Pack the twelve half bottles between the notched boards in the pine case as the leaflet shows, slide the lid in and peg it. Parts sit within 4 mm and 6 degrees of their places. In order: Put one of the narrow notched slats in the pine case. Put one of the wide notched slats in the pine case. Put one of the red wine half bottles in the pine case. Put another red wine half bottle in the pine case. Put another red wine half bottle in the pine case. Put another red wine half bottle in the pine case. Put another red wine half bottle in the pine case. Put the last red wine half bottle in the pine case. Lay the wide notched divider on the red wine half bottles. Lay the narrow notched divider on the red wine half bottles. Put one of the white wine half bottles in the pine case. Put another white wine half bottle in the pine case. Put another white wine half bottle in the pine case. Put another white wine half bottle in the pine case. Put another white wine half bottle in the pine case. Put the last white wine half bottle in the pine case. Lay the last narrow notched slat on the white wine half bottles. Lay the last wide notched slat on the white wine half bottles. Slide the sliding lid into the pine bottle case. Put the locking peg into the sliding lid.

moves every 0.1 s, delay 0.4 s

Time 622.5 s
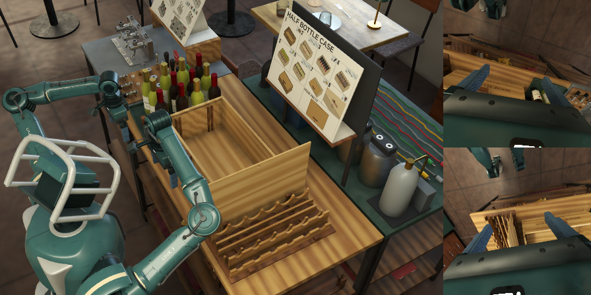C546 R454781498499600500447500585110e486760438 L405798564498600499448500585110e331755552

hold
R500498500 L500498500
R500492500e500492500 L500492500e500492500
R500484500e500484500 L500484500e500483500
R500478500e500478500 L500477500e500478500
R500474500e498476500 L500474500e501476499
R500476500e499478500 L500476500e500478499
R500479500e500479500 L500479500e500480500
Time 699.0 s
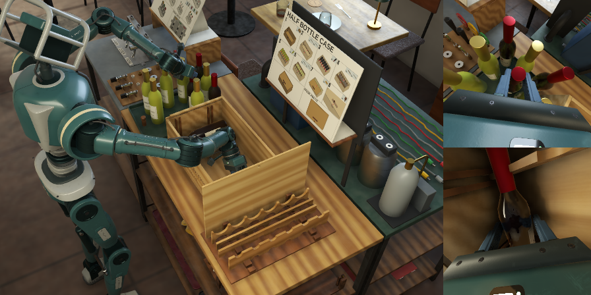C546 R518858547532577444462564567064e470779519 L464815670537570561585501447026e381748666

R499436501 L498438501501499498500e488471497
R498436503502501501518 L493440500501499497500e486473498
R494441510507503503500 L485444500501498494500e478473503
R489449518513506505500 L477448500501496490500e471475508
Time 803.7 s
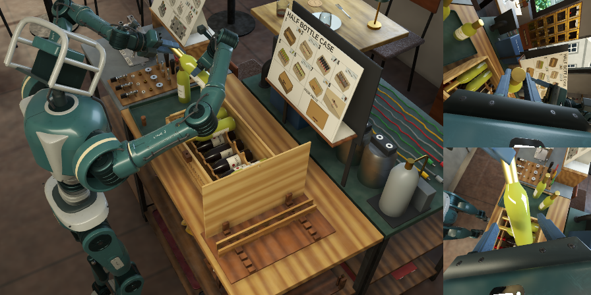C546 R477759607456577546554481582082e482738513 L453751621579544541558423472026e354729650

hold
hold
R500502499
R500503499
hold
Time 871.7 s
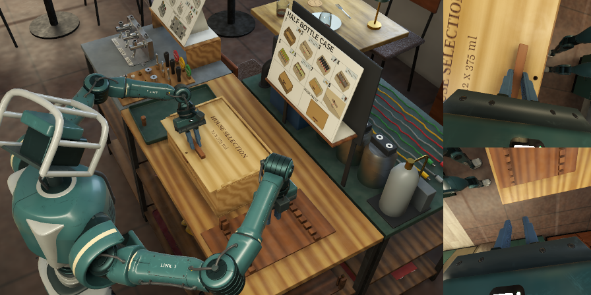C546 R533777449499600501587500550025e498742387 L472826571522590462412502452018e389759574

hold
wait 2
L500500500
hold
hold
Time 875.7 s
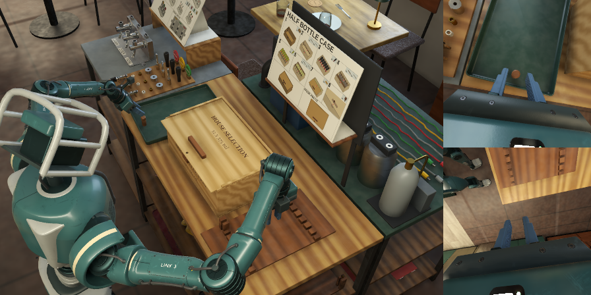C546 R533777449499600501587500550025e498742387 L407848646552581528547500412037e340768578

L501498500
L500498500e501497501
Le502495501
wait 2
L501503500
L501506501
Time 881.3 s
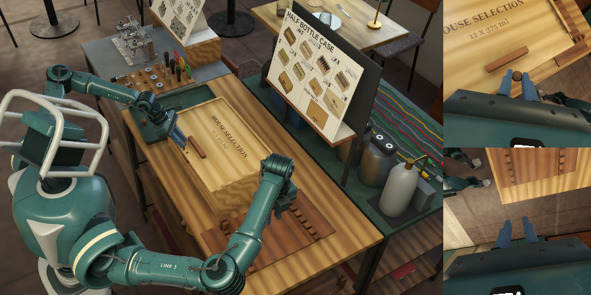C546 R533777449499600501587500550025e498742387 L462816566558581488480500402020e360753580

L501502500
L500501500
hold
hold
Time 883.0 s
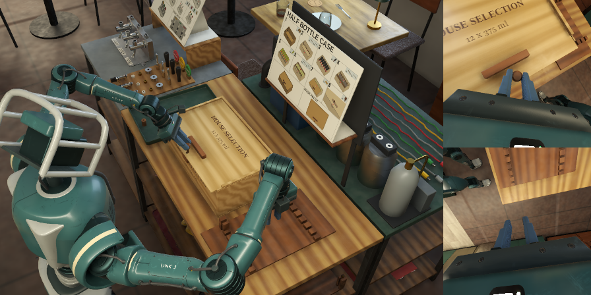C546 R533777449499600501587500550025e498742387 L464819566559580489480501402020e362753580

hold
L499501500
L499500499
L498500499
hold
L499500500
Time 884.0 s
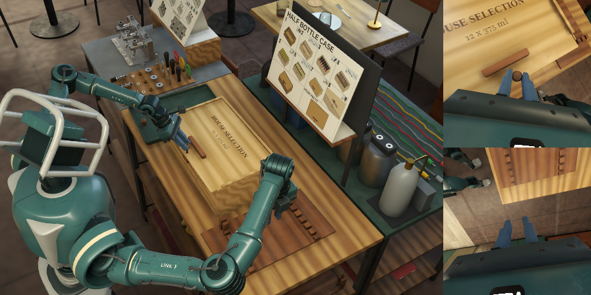C546 R533777449499600501587500550025e498742387 L463819565558581489480501402020e362753580

L500505500
L500505500
L500506500
L500506500
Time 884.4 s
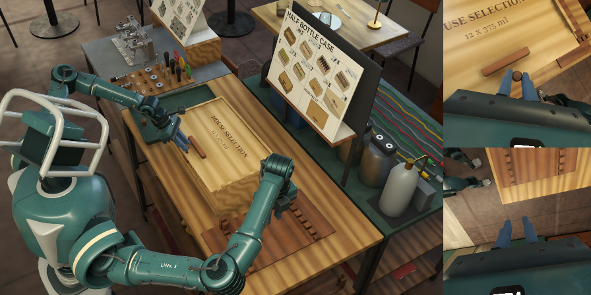C546 R533777449499600501587500550025e498742387 L463821565558581489480501402020e362753580

L500505500
L500505500
L500506500
L500506500
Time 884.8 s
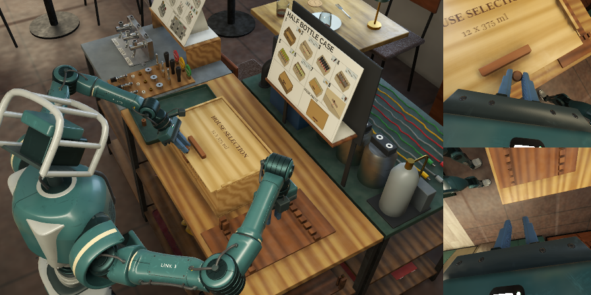C546 R533777449499600501587500550025e498742387 L463823565558581489480501402020e363754580

L500505500
L500506500
hold
hold
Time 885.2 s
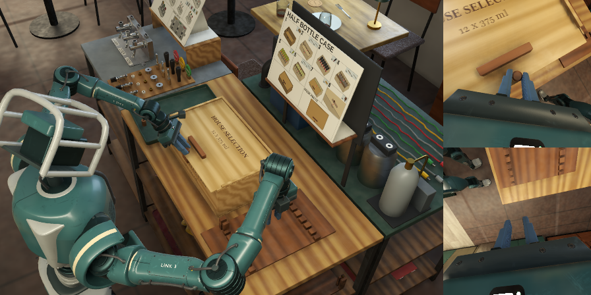C546 R533777449499600501587500550025e498742387 L463826565558581489480501402020e363755580

L501501501500500500500
hold
hold
hold
L500500500
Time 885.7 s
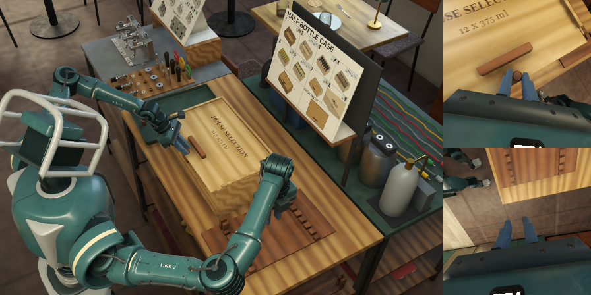C546 R533777449499600501587500550025e498742387 L463826565559580489480501402020e363755580

hold
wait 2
L500500500500500500515
L500500500500500500514
hold
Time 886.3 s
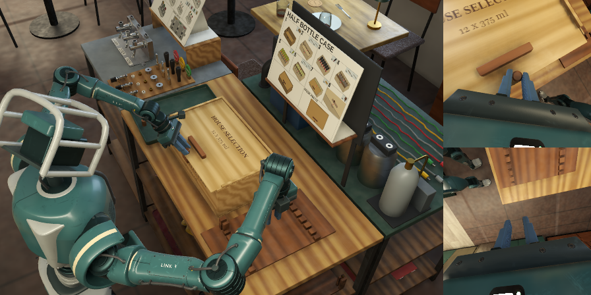C546 R533777449499600501587500550025e498742387 L463826565559580489480501402020e363755580

hold
hold
L499499500
L498497500500500501500
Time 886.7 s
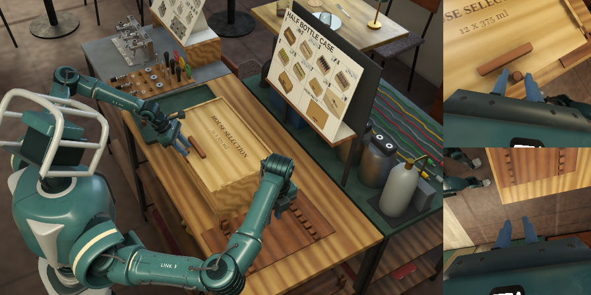C546 R533777449499600501587500550025e498742387 L463826565559580489480501402034e363755580

L497487500
L496475500500500501540
L492464500500500500540
L488457501499500500540
L485451502499500500536
L484448503e480485495
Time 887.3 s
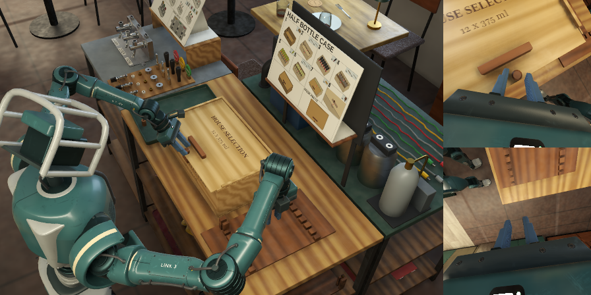C546 R533777449499600501587500550025e498742387 L462823565558581489480501402034e362755580

L486456502
L490465502
L495480501
L499492502
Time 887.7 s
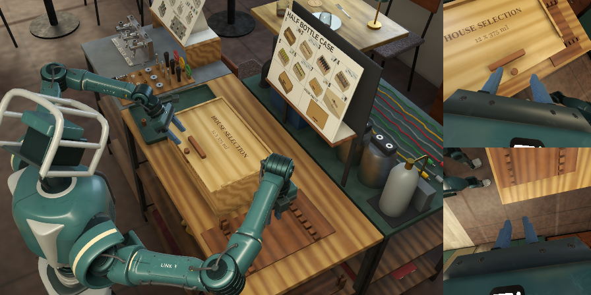C546 R533777449499600501587500550025e498742387 L458805566558580488480500402062e353750579

hold
L500500500
hold
hold
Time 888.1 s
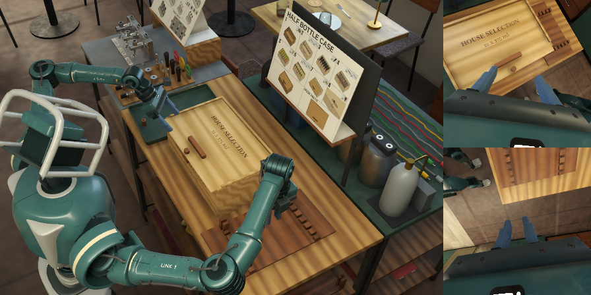C546 R533777449499600501587500550025e498742387 L453789567558581488480500402080e348746578

hold
hold
hold
hold
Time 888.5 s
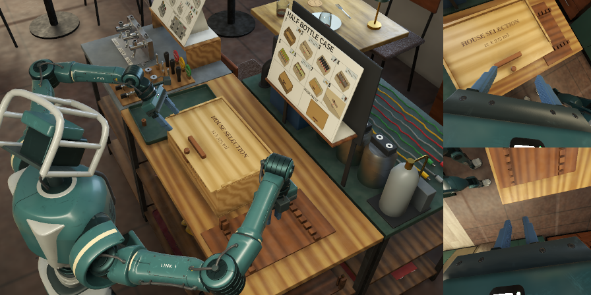C546 R533777449499600501587500550025e498742387 L453789567558581488480500402080e348746578

hold
hold
hold
hold
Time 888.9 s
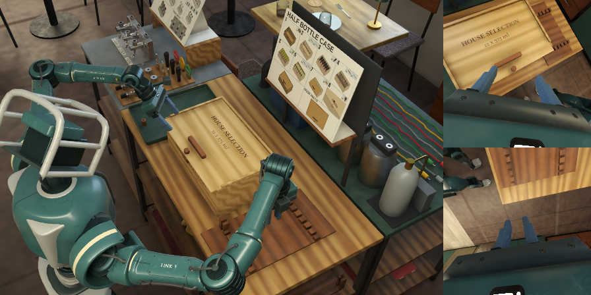C546 R533777449499600501587500550025e498742387 L453789567558581488480500402080e348746578

hold
hold
hold
hold
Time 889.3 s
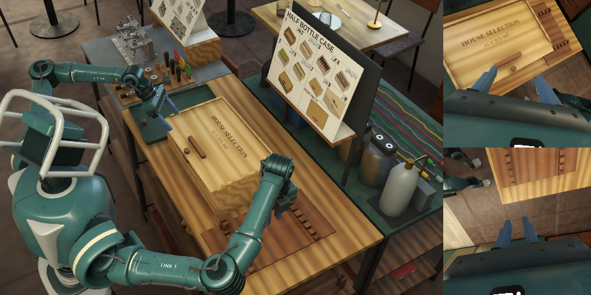C546 R533777449499600501587500550025e498742387 L453789567558581488480500402080e348746578

done
